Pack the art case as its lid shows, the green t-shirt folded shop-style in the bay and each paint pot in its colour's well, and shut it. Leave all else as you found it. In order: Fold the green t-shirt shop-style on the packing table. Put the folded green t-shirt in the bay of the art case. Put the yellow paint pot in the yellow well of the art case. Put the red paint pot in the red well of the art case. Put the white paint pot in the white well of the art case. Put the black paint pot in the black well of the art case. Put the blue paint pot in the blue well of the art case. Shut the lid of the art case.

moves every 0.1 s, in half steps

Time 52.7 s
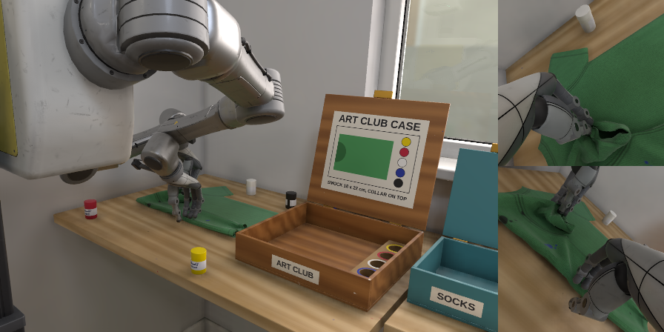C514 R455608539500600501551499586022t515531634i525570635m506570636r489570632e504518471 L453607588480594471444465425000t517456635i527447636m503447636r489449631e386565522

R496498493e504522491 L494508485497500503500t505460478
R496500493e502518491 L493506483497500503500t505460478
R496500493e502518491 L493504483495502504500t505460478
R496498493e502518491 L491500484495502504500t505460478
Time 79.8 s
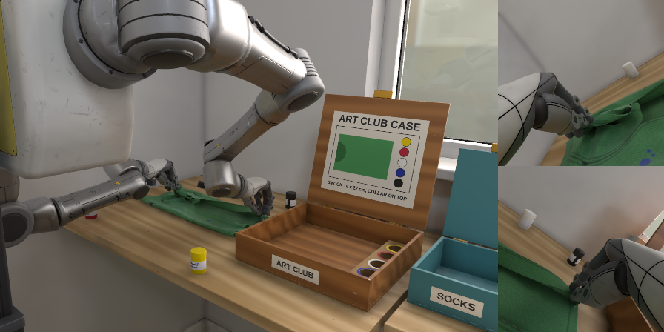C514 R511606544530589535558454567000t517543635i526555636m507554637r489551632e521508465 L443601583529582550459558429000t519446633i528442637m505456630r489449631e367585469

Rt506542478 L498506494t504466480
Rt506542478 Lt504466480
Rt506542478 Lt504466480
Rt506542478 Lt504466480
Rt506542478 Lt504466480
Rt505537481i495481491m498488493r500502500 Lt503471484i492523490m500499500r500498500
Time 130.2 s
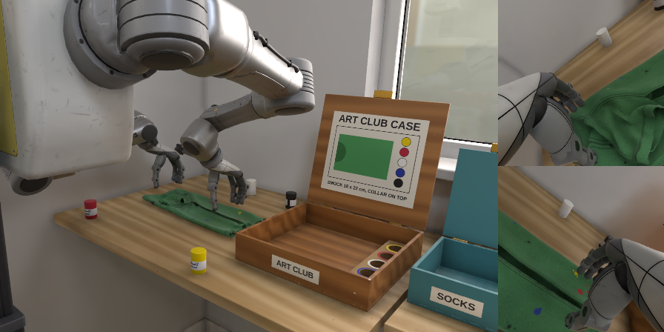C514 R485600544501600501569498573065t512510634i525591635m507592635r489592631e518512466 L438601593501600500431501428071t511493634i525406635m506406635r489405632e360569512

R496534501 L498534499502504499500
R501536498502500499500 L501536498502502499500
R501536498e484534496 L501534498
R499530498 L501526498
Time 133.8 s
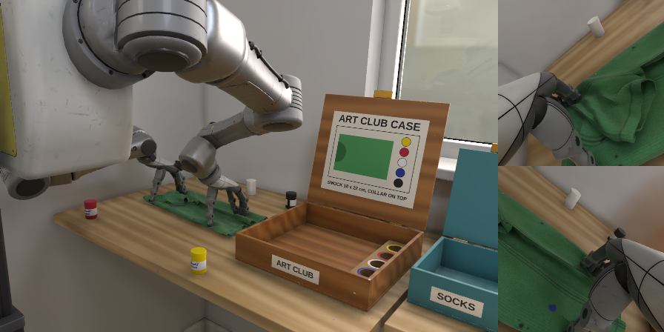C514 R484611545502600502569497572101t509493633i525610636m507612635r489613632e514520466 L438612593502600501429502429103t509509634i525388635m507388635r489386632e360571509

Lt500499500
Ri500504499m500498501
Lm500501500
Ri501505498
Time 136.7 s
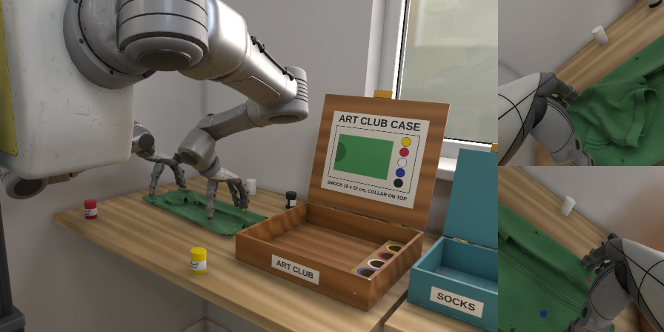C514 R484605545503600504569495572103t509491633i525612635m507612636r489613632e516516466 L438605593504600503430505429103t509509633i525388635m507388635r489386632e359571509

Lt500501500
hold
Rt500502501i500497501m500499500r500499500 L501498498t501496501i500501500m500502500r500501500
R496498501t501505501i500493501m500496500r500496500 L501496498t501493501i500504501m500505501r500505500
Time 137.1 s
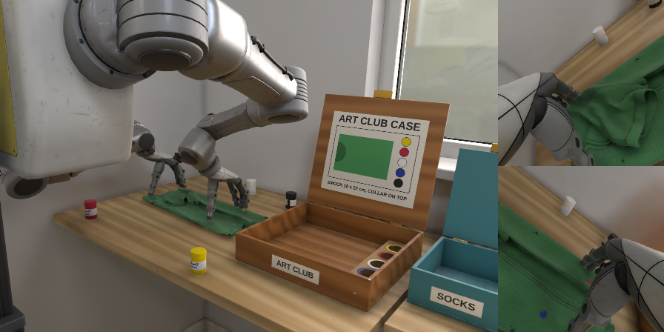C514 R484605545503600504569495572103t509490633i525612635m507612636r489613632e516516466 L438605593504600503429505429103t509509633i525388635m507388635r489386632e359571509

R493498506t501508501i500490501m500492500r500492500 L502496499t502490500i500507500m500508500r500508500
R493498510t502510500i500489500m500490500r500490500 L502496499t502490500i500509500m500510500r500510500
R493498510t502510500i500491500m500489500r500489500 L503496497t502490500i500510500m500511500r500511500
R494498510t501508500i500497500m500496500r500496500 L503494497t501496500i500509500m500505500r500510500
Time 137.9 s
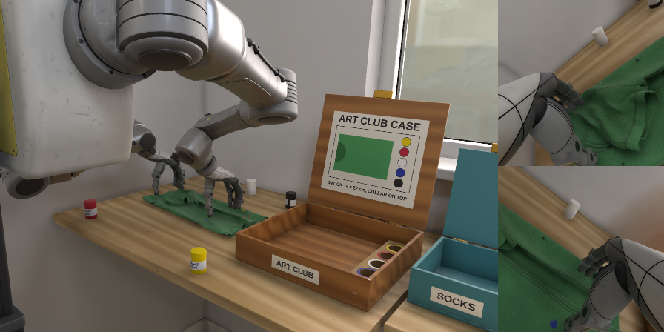C514 R482606549503600503569495572073t511507634i525595636m506598636r489597632e511517468 L439606593504600503430505429074t511493634i525403636m506403635r489404632e359571509

R501512496t500506500i500497500m500497500r500499500 L501514498t500497500i500501500r500501500
R501514496t499495500i500502500m500499500 L499516498t500503500i500501500m500502500
R501514496 L499516496r500501500
R499514496 L499516496
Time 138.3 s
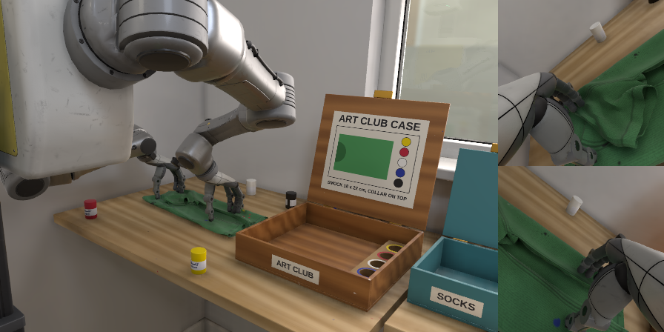C514 R482610549503600503569496572071t512508634i525595636m506595636r489596632e510519468 L439610593504600503429505429071t512492634i525405636m506405635r489405632e360571508

R499514496 L499516496
R499510498 L499510498
hold
hold
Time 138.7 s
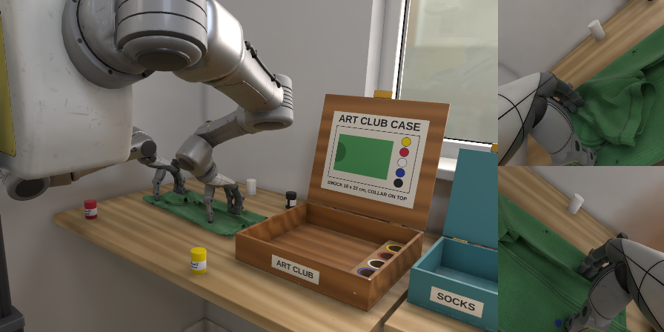C514 R482611549502600503569496572072t511507634i525595636m506596636r489596632e509520468 L439611593504600503429505429071t512492634i525405636m506405635r489405631e360571508

Rt500497500i500502500m500502500r500502500 Lt500502500i500499500m500499500r500499500
Rt499493499i500505499m500506499r500505500 Lt499506500i500495500m500495500r500495500
Rt498488499i500509500m500511500r500509500 Lt498510500i500492500m500490500r500492500
Rt497483498i500511500m500514499r500510500 Lt498515499i500490500m500486500r500490500
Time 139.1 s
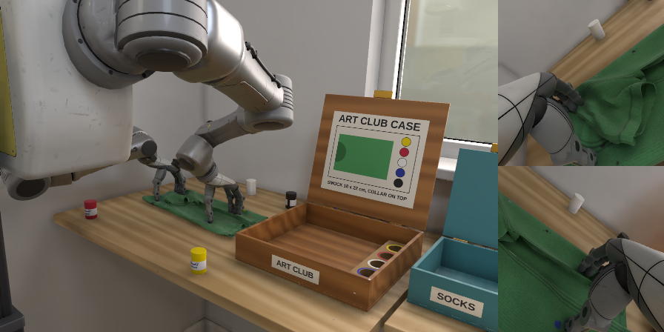C514 R482611549502600503569496572080t511504634i525600635m506601635r489601632e509520468 L439611594503600503429504429078t511495634i525401636m506401635r489400631e361571508

Rt497480497i500510500m500516499r500510500 Lt497519498i500492501m500483499r500490500
Rt498483496m500513499 Lt497520495i500490499m500483498r500491500
Rt498488496i500503500 Lt498516495i500494499r500493500
Ri500502500 Lt499509496
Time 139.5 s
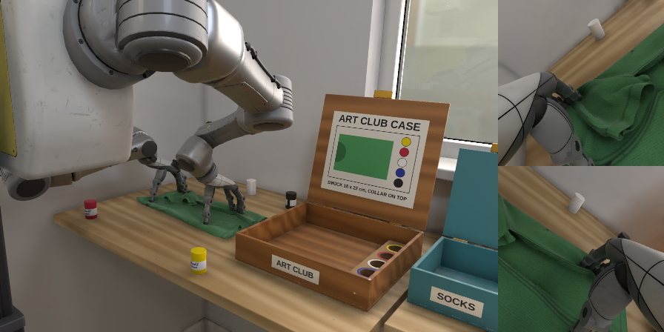C514 R482611549502600503569496572103t508486631i525611635m507616635r489611632e509520468 L439612593503600503429504429103t508515631i525389635m507381634r489388631e361571508

R501502496t500499500m500501500 Lt500503498i500498499m500499500
Rt500503501m500499500 Lt500498500m500501500
Rt501506502m500498500 Lt501496502m500503501
Rt501508503m500497500 Lt501493503i500497499m500503501
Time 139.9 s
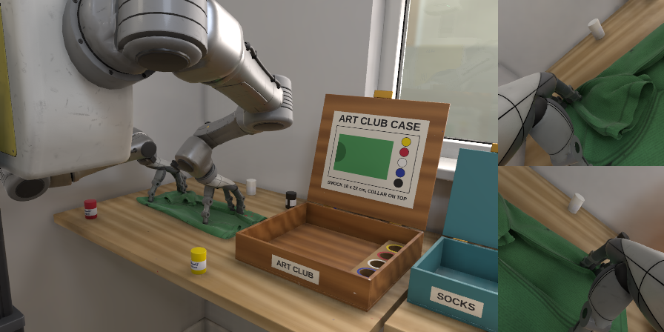C514 R482611549503600503569496572103t508486631i525610636m507616635r489611632e509520468 L439612593504600503429505429103t508516630i525390636m507382634r489387631e360572508

Rt501510503m500497500 Lt501490504i500496499m500504501
Rt502511504m500497501 Lt502488504i500495499m500504501
Rm500497501 Lt502487504m500504501
Rt501508502m500497501 Lt501489503i501500500
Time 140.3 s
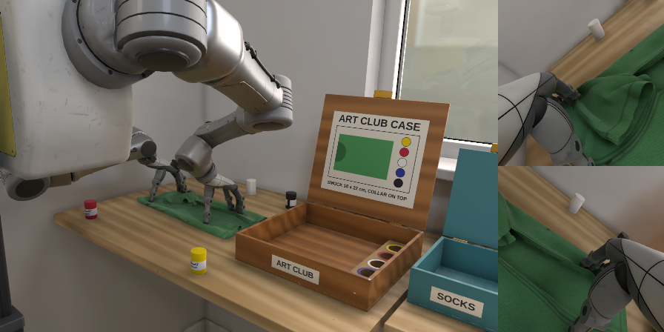C514 R481611549502600503569496572103t509490633i525610636m507613635r489611632e509520468 L438612593503600503429504429103t509511632i525387635m507386635r489387631e360571508

Rm500497500 Lt501492502i500501500m500502500
Rm500497500 Lm500502500
Rt501505501 Lt501495501
hold
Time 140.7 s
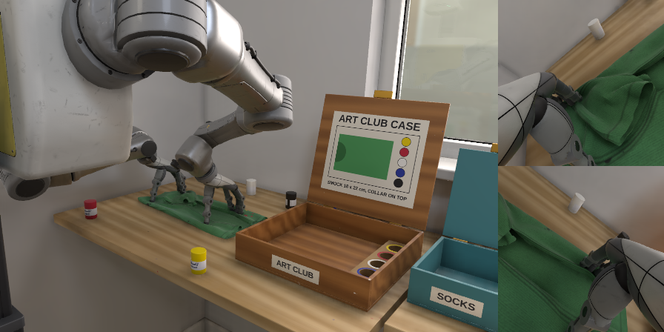C514 R481611549502600503569496572103t509491633i525610636m507611635r489611632e509520468 L438612593503600503429504429103t509510633i524392636m507388635r489387631e361571508

Ri500502499 Lt501496500i501495498
hold
Li501494498
Li500493498
Ri500504498
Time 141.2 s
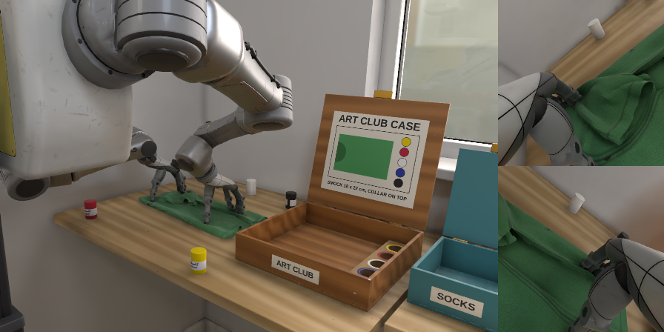C514 R481611549502600503569496572102t509490633i525608636m507610635r489611632e509520468 L438612593503600503429504429103t509508632i525389635m507388635r489387631e361571508

Ri500506497m500499501 Lt500498501i500496499
Ri501507497 Li500501500
Ri501508496 Li500503501m499500500
Ri501509496m500499500 Lm500499500
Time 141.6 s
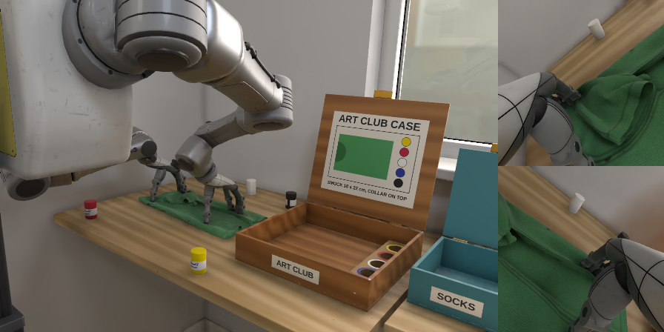C514 R481611549502600503569496572103t509490633i525610635m507610636r489611632e509520468 L439612593503600503429504429103t509509633i525389635m506388635r489387631e361571508

Ri501509496
Ri500508496
Ri500507496
Ri500507496
hold
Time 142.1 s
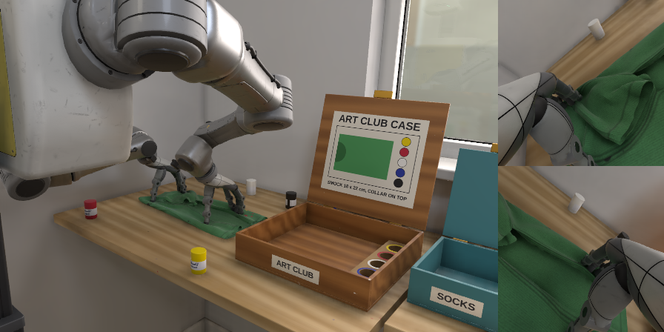C514 R481611549502600503569496572103t509490633i525616633m507611636r489611632e509520468 L439612593503600503429504429103t509508633i525390636m506387635r489387631e361571508

hold
Ri501505497
Ri500500499
Ri500496502
Ri500495502
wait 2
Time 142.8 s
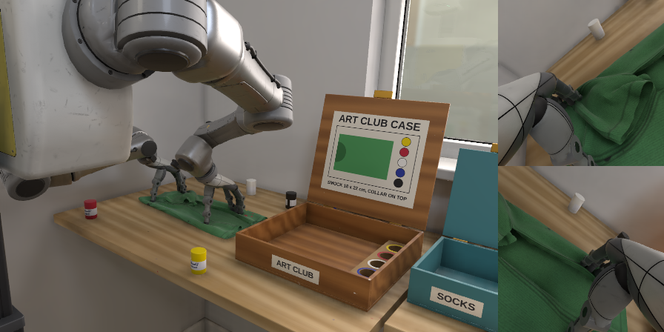C514 R481611549502600503569496572103t509490633i525612635m507610636r489611632e509520468 L439611593503600503429504429103t509508633i525390635m506387635r489387631e361571508

Rm500500499
Ri500499500
hold
Ri500499500
Rm500500501 Lm500499499
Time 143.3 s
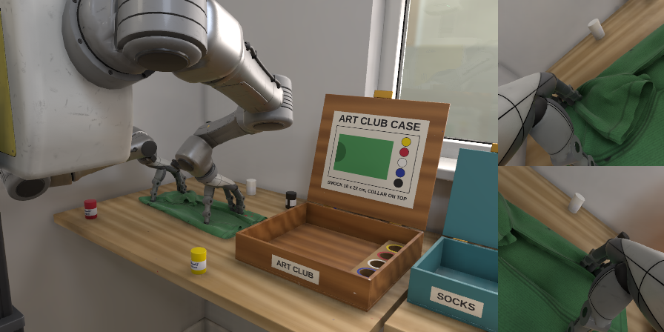C514 R481611549502600503569496572103t509490633i525611635m507611635r489611632e509520468 L439612593503600503429504429103t509508633i525389635m506387635r489387631e361571508

hold
hold
R504468499t501507502i500497500m500498500 L499470498t501493503i500499500m500502501r500501500
R506434498t501509501i500494500m500495500r500496500 L499438498t501491502i500503500m500506501r500505500
R506424492t501508500i500492500m500492500r500493500 L499440498501492498500t502490501i500506500m500510501r500508500
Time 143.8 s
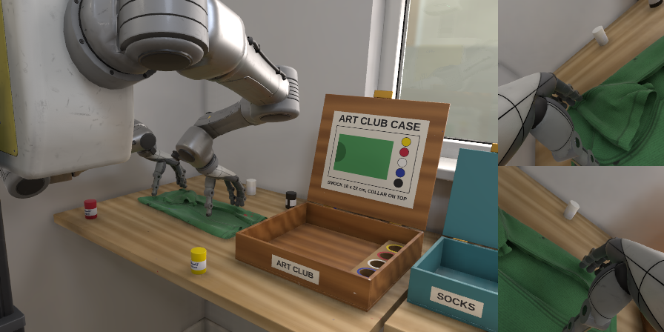C514 R482603549503600504569496572092t510498634i525606635m507607635r489609632e512515468 L439604594504600503430505429094t510501635i525392636m506391635r489390631e359570510

R508430483500498500500t501508500i500491500m500490500r500490500e536464494 L499460496500482500500t501492499i500509500m500511500r500510500
R516434469498496501500t502509500i500490500m500489500r500490500 L499474496498476501500t501494499i500510500m500511500r500511500
R529438455497496503500t502510500i500489500m500489500r500489500 L499478498498474501500t501494500i500510500m500511500r500511500
R538442444t502510500i500489500m500489500r500489500 L498482501501472502500t501492500i500511500m500511500r500511500
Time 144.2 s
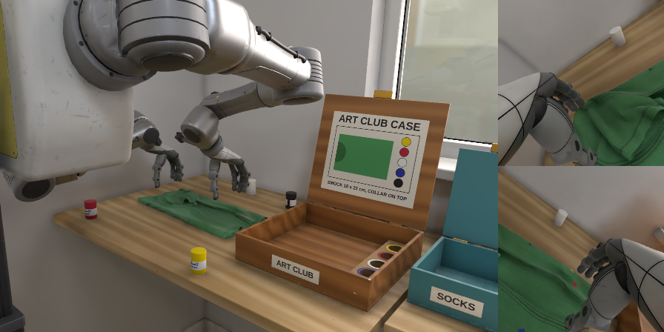C514 R487589542502600503567497574067t512509634i525593635m506594635r489595632e523506465 L438599594503600502444504417071t512492634i525404636m506405636r489404631e363572509

R544446434497498503500t501503500i500495500m500495500r500490500 L498486499499472502500t502490500i500511500m500511500r500511500
R547454424496496501500t500503500i500496500m500495500r500496500 L496486499499472502500t501491500i500511500m500511500r500511500
R549462424496496501500t500505500i500496500m500498500r500497500 L496488499499472502500t501491500i500510500m500511500r500511500
R548472426t501521497i499488499m500494499 L496490499498472501500t501491500i500511500m500511500r500511500
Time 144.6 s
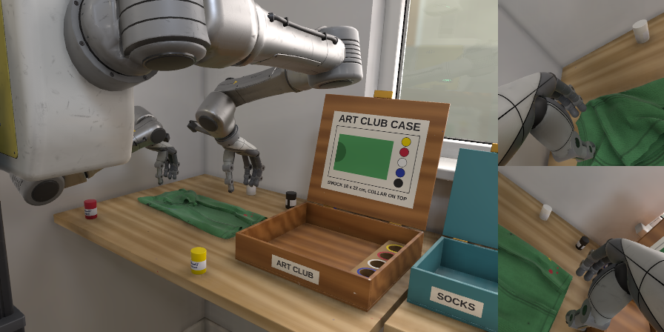C514 R497580527501600502565498576055t513515634i525586635m506588635r489588632e538497455 L437596595502600501463502407046t513481634i525418636m506419636r489418631e369574507

R545478431t500501500i500499500m500499500e553484446 L496490499498472501500t502491500i500511500m500511500r500511500
R544482434496502501500i500503500 L494492500501472502500t502490500i500506500m500506500r500505500
R542484436496504501500 L494494500501472502500t501497500i500506500m500505500r500505500
R542484434498506501500 L494496500499472502500t501496500r500504500
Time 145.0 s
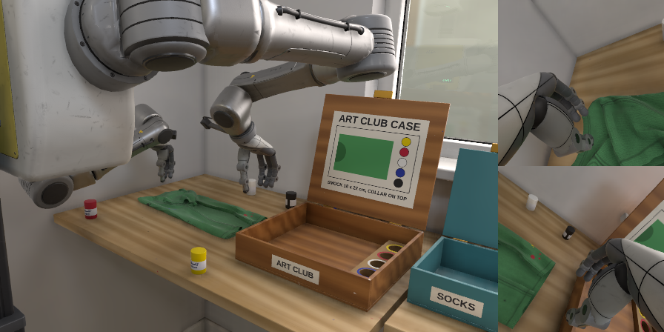C514 R506576513500600501567499574055t513515634i525586635m506587635r489587632e549493443 L435595596502600501484501401028t515472634i525427636m506428636r489426631e375576506

R544484434 L496498499499472502500t500494499i500505499m500503499r500503500
R545486431500504500500 L496498499499472502500t502480494i499512496m500507497
R547488431498504501500 L496498499501472502500t500499500i501500500m500500499
R547488431498504501500 L496498501500472500500i501497501m500498501
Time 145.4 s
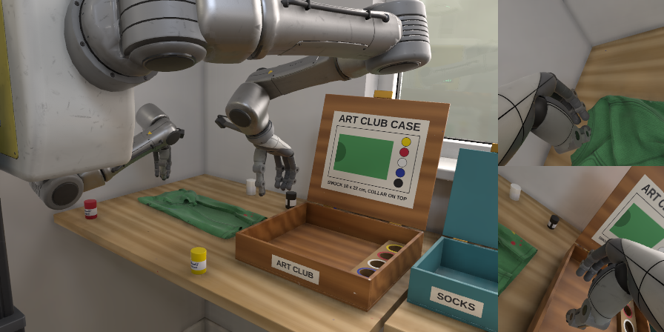C514 R516574498500600501569499572055t513515634i525587635m506587635r489587632e558489430 L434595597501600500505500400013t517463632i525434634m506432634r489429631e381576505

R545488431500504500500 L494498502500472500500
R545490431500504500500 L494500500501472502500
R548492433498504501500 L494500500501472502500
R548494435498506501500 L494502502501472502500
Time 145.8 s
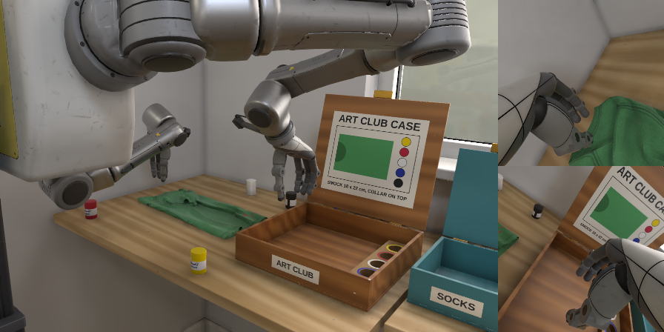C514 R527572484500600501571499570055t513515634i525587635m506587635r489587632e564485413 L432596598501600500527500404023t515469634i525430635m506429635r489429631e387576505

R546498435498508501500 L494504502500472500500
R546500435500508500500 L494502502500472500500
R546500435499510498500 L494504502501472502500
R548500433498510499500 L494506502501472502500
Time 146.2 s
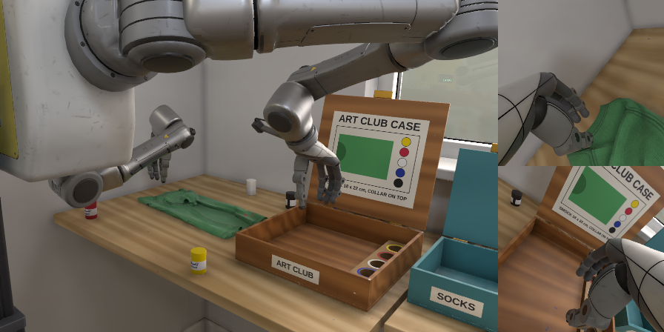C514 R537572470500600501576499565055t513515634i525587635m506587635r489587632e567482397 L430597598500600500547500412023t515469634i525430635m506429635r489429631e393575505

R548500435498510501500 L494506502500472500500
R550498434500510500500 L492506500500472500500
R552498434500510500500 L492508500501472502500e521486509
R550498434500510500500 L492508502501472502500
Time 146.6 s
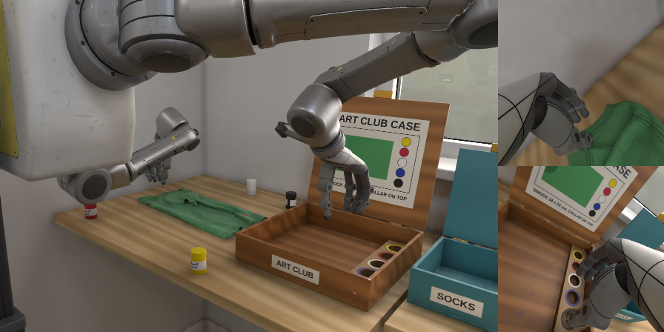C514 R549572456500600501580500559055t513515634i525587635m506587635r489587632e567478379 L429599599500600500564500424023t515469634i525430635m506429635r489429631e398574506

R546498442500510500500 L492510502500472500500
R527500463 L496506501500484500500
hold
L498500499500500500500
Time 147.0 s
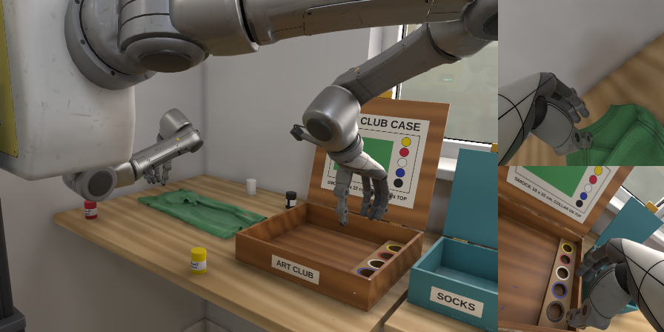C514 R554572449500600501582500557055t513515634i525587635m506587635r489587632e566476369 L428600599500600500572501431023t515469634i525430635m506429635r489429631e401572507

hold
hold
hold
L496500501
R496498501
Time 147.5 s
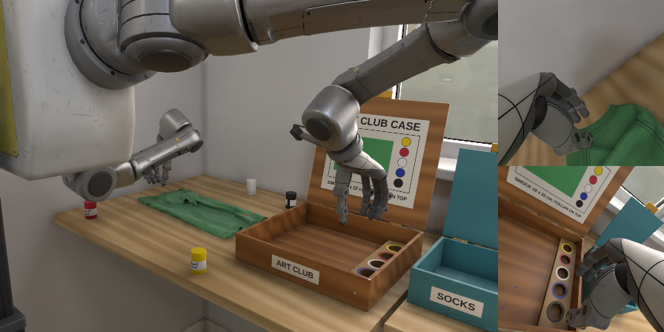C514 R554572449500600501582500557055t513515634i525587635m506587635r489587632e566476369 L428600599500600500572500430023t515469634i525430635m506429635r489429631e401572507

L496500501
hold
hold
hold
hold
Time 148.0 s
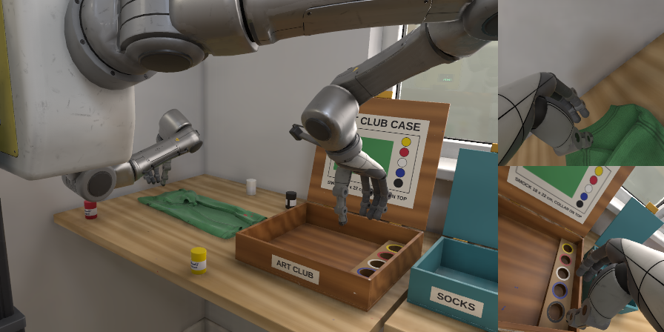C514 R553572450500600501582500557055t513515634i525587635m506587635r489587632e566476369 L428600600500600500572500430023t515469634i525430635m506429635r489429631e401572507

L494498502 B500498500
L491498505 B500496500
L490498507 B500495500
L490498507 B500493500
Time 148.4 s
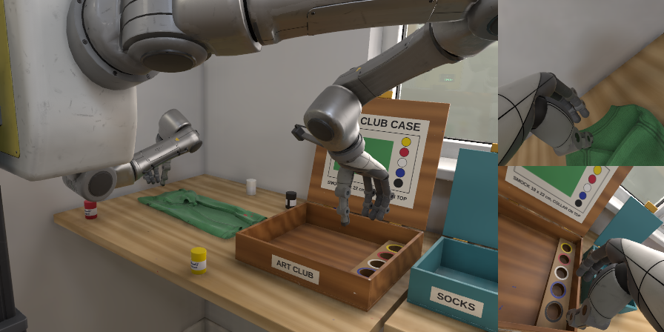C514 R555572449500600501582500557055t513515634i525587635m506587635r489587632e567476368 L427600600500600500572500430023t515469634i525430635m506429635r489429631e401572507

L486498510 B500491500
L483498513 B500489500
L480498516 B500488500
L478498517 B500487500
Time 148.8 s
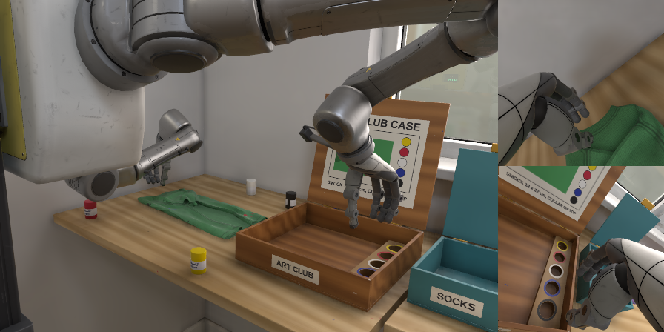C514 R558572446500600501582500557055t513515634i525587635m506587635r489587632e571476365 L427600600500600500572500430023t515469634i525430635m506429635r489429631e403571506

L478498517 B500486500
L476498517 B500485500
L474498520 B500484500
L474498520 B500484500
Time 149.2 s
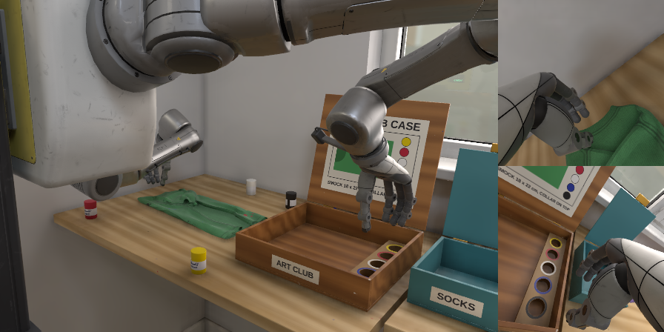C514 R563572441500600501582500557055t513515634i525587635m506587635r489587632e575476361 L427600600500600500572500430023t515469634i525430635m506429635r489429631e406570504

L474498520 B500484500
L472498520 B500484500
L474498520 B500484500
L476498519 B500485500
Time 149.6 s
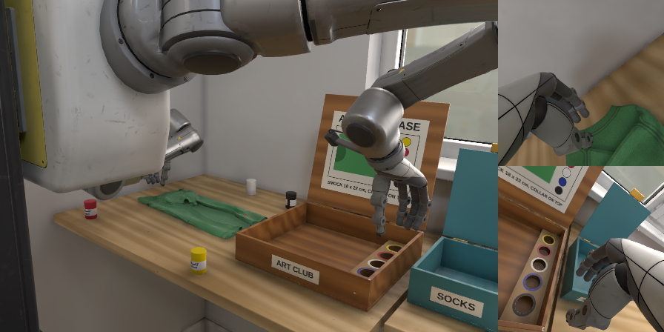C514 R569572437500600501582500557055t513515634i525587635m506587635r489587632e581476357 L427600600500600500572500430023t515469634i525430635m506429635r489429631e409569502

L476498519 B500485500
L478498517 B500486500
L481498514 B500487500
L481498514 B500489500
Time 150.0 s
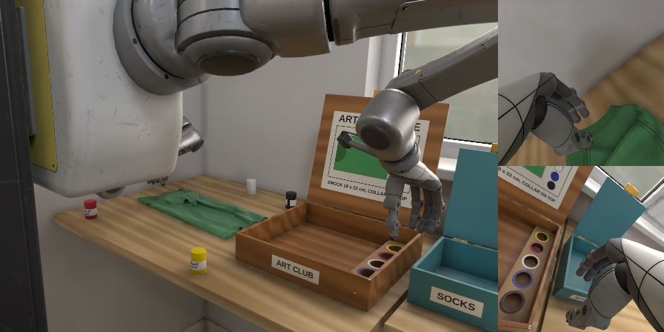C514 R573572433500600501582500557055t513515634i525587635m506587635r489587632e585476353 L428600600500600500572500430023t515469634i525430635m506429635r489429631e411568500

L483500513 B500490500
L486500510 B500492500
L490498507 B500494500
L491498505 B500496500
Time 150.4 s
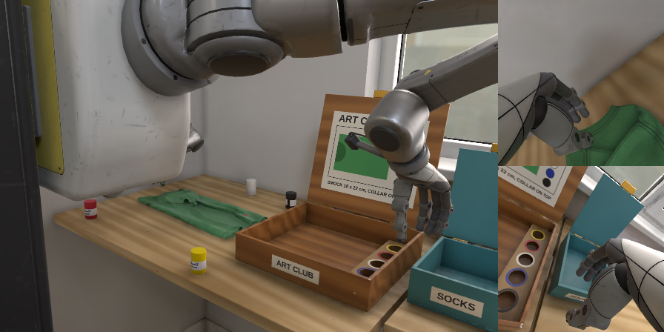C514 R576572431500600501582500557055t513515634i525587635m506587635r489587632e588476350 L427600600500600500572500430023t515469634i525430635m506429635r489429631e413567500

B500497500
L496500501
hold
hold
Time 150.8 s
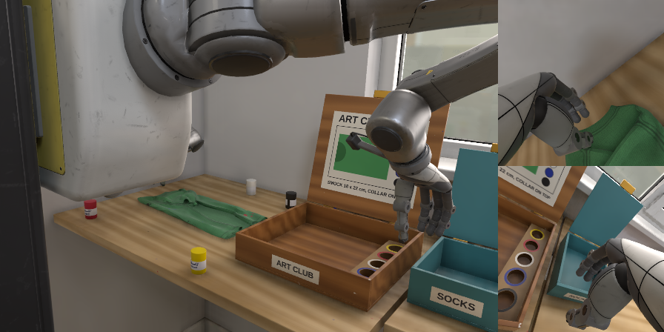C514 R576572430500600501582500557055t513515634i525587635m506587635r489587632e589476350 L427600600500600500572500430023t515469634i525430635m506429635r489429631e413566499

L496508499
L494518500
L493524498
L493524498
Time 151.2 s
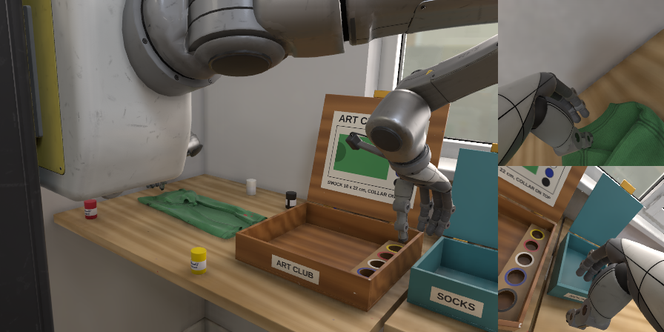C514 R576572430500600501582500557055t513515634i525587635m506587635r489587632e589476350 L426604600500600500572500430023t515469634i525430635m506429635r489429631e413567499

L493524498
L495522497
L497524497
L497524497
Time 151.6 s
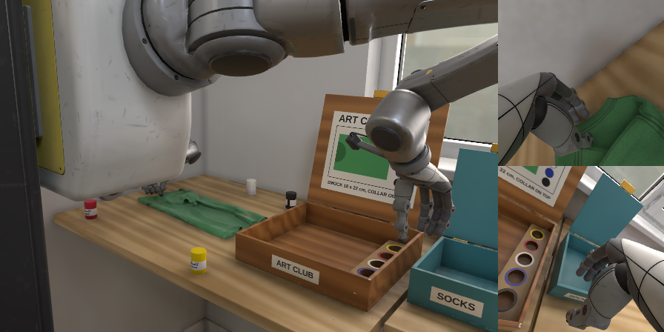C514 R576572430500600501582500557055t513515634i525587635m506587635r489587632e589476350 L426610600500600500572500430023t515469634i525430635m506429635r489429631e412568498

L498518499
L498510501
L498504501
hold
hold
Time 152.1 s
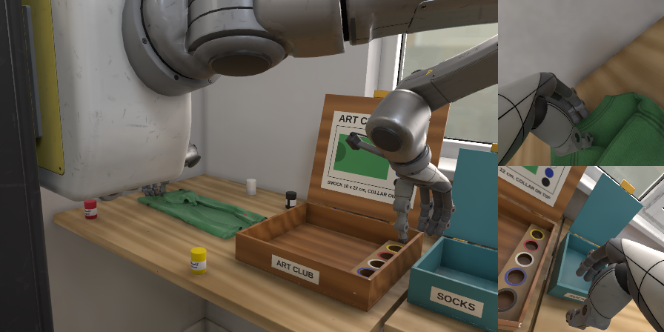C514 R576572430500600501582500557055t513515634i525587635m506587635r489587632e589476350 L426612600500600500572500430023t515469634i525430635m506429635r489429631e412568497

Lt501496500i500503500m500503500r500504500
Lt501495500i500505500m500505500r500505500
Lt501495500r500505500
Lt501495500i500505500m500505500r500505500
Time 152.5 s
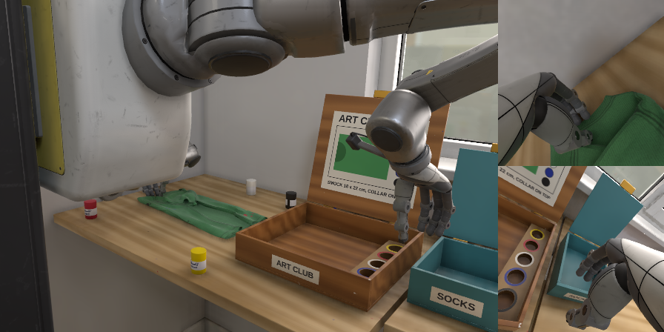C514 R576572430500600501582500557055t513515634i525587635m506587635r489587632e589476350 L426612600500600500572500430015t516466634i525435635m506434635r489434631e412568498

Lt501495500i500505500m500505500r500505500
Lt501495500i500505500m500505500r500505500
Lt501494500i499506500m500505500r500506500
Lt501494500i499506500m500505500r500506500
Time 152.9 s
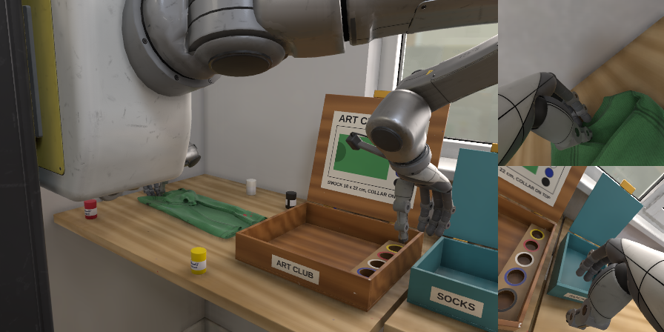C514 R576572430500600501582500557055t513515634i525587635m506587635r489587632e589476350 L426612600500600500572500430006t516462635i525440636m506440636r489440632e412568498

Lt501493500i500506500m500505500r500506500
L498504499t501493500i500507499m500506500r500506500
Lt501492499i500507498m500506499r500506500
Lt502491499m500506499
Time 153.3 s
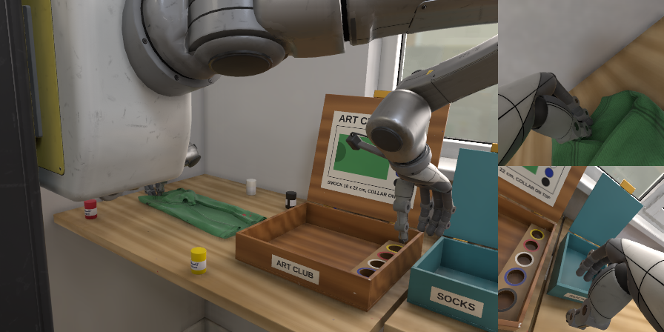C514 R576572430500600501582500557055t513515634i525587635m506587635r489587632e589476350 L426612600500600501572500430000t517458636i525447635m506446635r489448632e412568498

Lt501492498i499503499m500501499
Lt501489496i498504498m500501499
Lt501488496i498506498m500502499
Lt501489496
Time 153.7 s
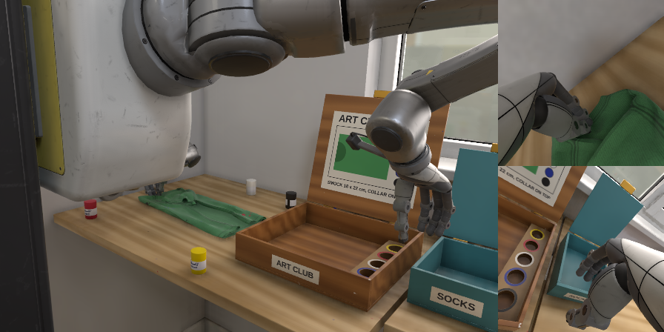C514 R576572430500600501582500557055t513515634i525587635m506587635r489587632e589476350 L426612600500600500572500430000t518454635i525447635m507447635r489449632e412568497

Lt501490497
Lt501490497
Lt501490497
L499496498t501490497
L499482498t501490497
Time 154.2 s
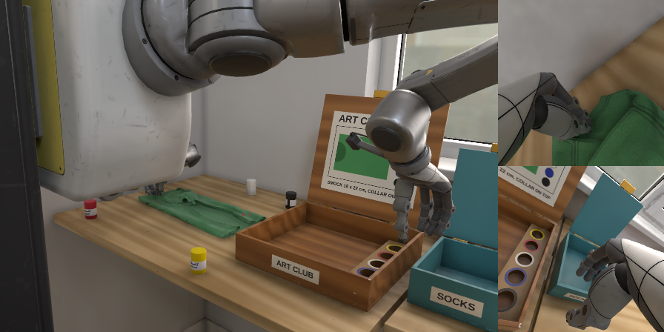C514 R576572430500600501582500557055t513515634i525587635m506587635r489587632e589476350 L426611600500600500572500430000t518453635i525448635m507448635r489449632e412568497

L501472498t501490497
L501466496
L503466495t501490496m500502499
L505468495t501490496
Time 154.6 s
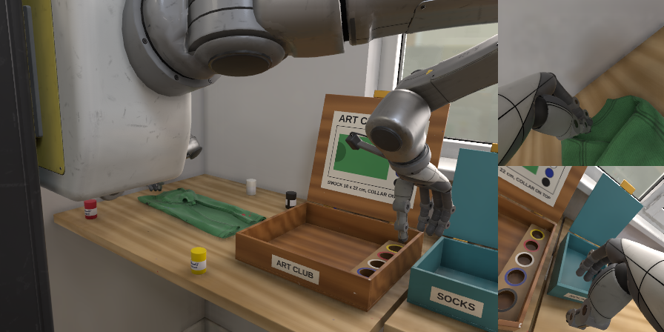C514 R576572430500600501582500557055t513515634i525587635m506587635r489587632e589476350 L426604599500600501572500430000t518453635i525448635m507448635r489449632e413568498

L503476497t501490496
Lt501490497
L499496498t500501500i500498500m500497500r500496500
L499498498
